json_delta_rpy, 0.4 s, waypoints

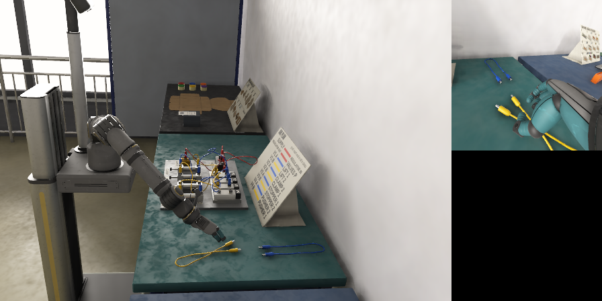R 512 -391 54, 45 36 -82, 62 -79 0, 13, tips 15 21 90, 14 57 91, 6 37 62. Base. Camera 403 -1470 832, 10 92 -39, 99 -8 6

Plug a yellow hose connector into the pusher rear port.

{"arm": {"position": {"x": 0.8, "y": -5.6, "z": -19.7}, "rotation": {"roll": 1.8, "pitch": -2.3, "yaw": -4.6}, "grip": 0.17, "thumb": {"thumb_x": -0.5, "thumb_y": -0.5, "thumb_z": 0.0}, "index": {"index_x": -0.1, "index_y": 0.1, "index_z": 0.0}, "middle": {"middle_x": 0.0, "middle_y": 0.0, "middle_z": 0.1}}, "base": {"forward": 0.7, "left": 0.9, "turn_left": 0.0}}
